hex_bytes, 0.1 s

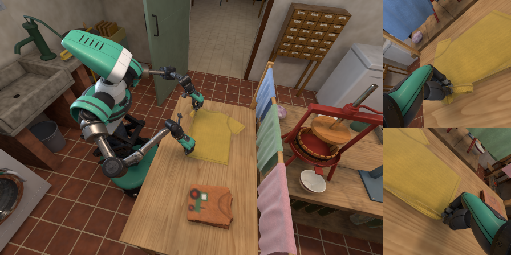R 13 884 580, -11 99 3, 97 12 -22, 0, tips 13 40 124, 21 51 126, 2 51 125, -12 47 122, -28 49 109. L 66 831 872, -11 99 4, -98 -12 14, 0, tips 16 -42 125, 24 -53 126, 3 -51 125, -13 -47 122, -28 -49 110. Base. Camera 1732, 4 76 64, 100 -5 0

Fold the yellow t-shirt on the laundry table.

8058257FE828800805FFF8008008008008008008008008008008008008008008008087707EA7D17F0876FFF800800800800800800800800800800800800800800800800800800
